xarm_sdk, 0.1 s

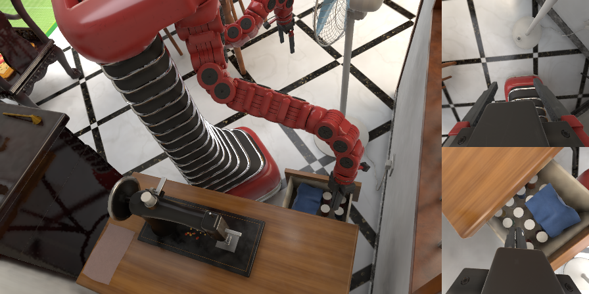R 241 -670 709, -31 -17 -93, 4 98 -19, 2. L 499 61 774, 0 0 -100, 0 -100 0, 80. Camera -42 -1014 1811, 3 58 -81, 88 -40 -26
right.set_servo_cartesian([241.4, -669.8, 709.4, -168.2, -17.6, 174.2])
right.set_gripper_position(20)
left.set_servo_cartesian([499.4, 61.3, 773.9, -179.9, 0.1, -0.1])
left.set_gripper_position(850)

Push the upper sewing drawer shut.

right.set_servo_cartesian([252.9, -652.6, 725.7, -166.3, -20.2, 178.5])
right.set_gripper_position(63)
left.set_servo_cartesian([499.4, 61.2, 773.6, -180.0, 0.0, -0.1])
